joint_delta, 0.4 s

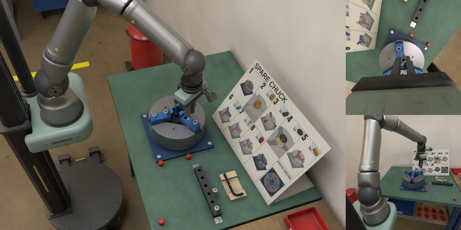R joints -7 26 -47 102 22 61 12, 466 -246 195, 0 0 -100, -87 -49 0, 13. Torso joints 540. Base. Camera 155 -967 1140, 21 59 -78, 95 -31 1

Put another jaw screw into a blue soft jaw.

R469494509540501466526487 B500500500
